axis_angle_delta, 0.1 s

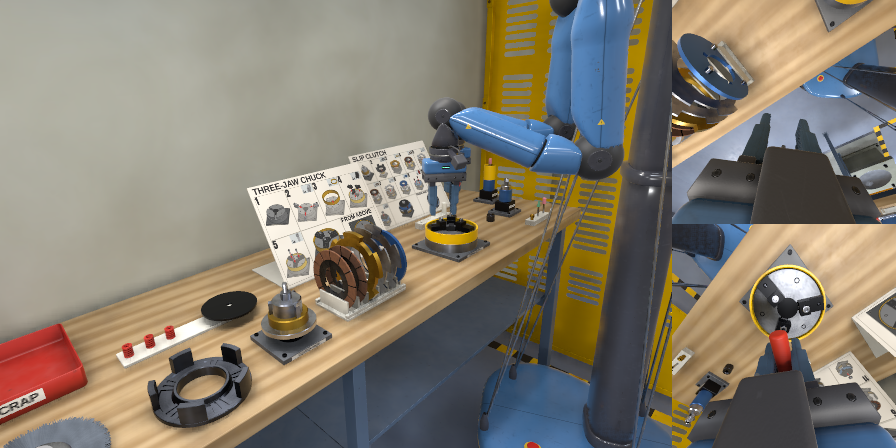R 369 -91 189, 0 -1 -100, 83 56 0, 22. L 340 229 218, 1 0 -100, -93 -36 -1, 38. Base. Camera 166 1216 533, 40 -86 -33, -91 -40 -7

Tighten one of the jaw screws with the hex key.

right position: 0.0 -0.1 -0.1; rotation: 0.02 0.00 -1.00 27.0; gripper: 0.0
left position: 0.0 0.0 0.0
base: 0.0 0.0 0.0
